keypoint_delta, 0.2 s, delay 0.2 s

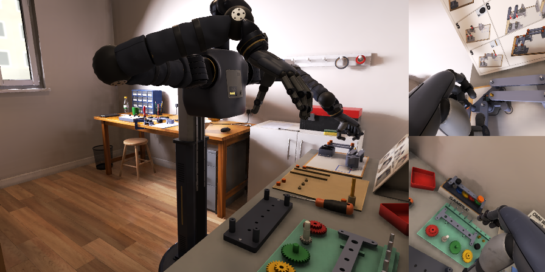R 170 74 574, 0 100 0, 81 0 -59, 96, tips 15 -12 123, 21 106 124, 4 106 125, -13 107 122, -28 104 102. L 678 291 1157, 4 100 -1, -98 4 17, 16, tips 18 -25 108, 17 -68 108, 6 -43 74, -10 -40 66, -21 -39 60. Base. Camera 388, 0 22 97, 100 0 0

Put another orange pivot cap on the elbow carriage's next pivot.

R501500500500501500500501500t500500500 L408499435507499507490500487t500499499i500500500m500500500r500500500l500500499 B500500500
